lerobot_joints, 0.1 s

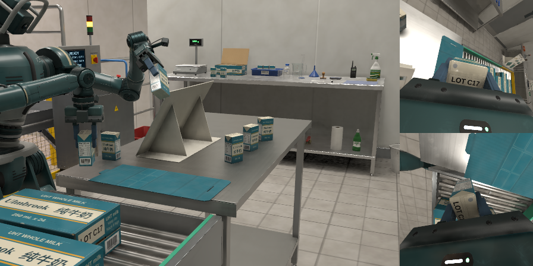R joints 82 29 -78 103 -95 99 -46, 437 -89 131, 0 0 -100, 88 48 0, 40. L joints 66 35 -33 105 59 -82 -123, 580 143 326, 69 -44 -58, -8 -84 54, 63. Torso joints 456. Base. Camera 1293 -1142 471, -39 89 -23, 92 40 0
{"right_j1.pos": 81.5, "right_j2.pos": 29.4, "right_j3.pos": -78.0, "right_j4.pos": 102.8, "right_j5.pos": -95.4, "right_j6.pos": 99.4, "right_j7.pos": -46.4, "right_grip.pos": 36, "left_j1.pos": 65.7, "left_j2.pos": 35.1, "left_j3.pos": -32.9, "left_j4.pos": 105.0, "left_j5.pos": 59.1, "left_j6.pos": -82.3, "left_j7.pos": -123.4, "left_grip.pos": 57, "t1.pos": 455.7, "forward.pos": 0.0, "left.pos": 0.0, "turn_left.pos": 0.0}

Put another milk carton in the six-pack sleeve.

{"right_j1.pos": 81.6, "right_j2.pos": 29.5, "right_j3.pos": -77.9, "right_j4.pos": 102.8, "right_j5.pos": -95.3, "right_j6.pos": 99.4, "right_j7.pos": -46.4, "right_grip.pos": 33, "left_j1.pos": 68.4, "left_j2.pos": 33.6, "left_j3.pos": -37.8, "left_j4.pos": 105.0, "left_j5.pos": 58.6, "left_j6.pos": -88.7, "left_j7.pos": -123.2, "left_grip.pos": 54, "t1.pos": 455.9, "forward.pos": 0.2, "left.pos": -0.2, "turn_left.pos": 0.0}
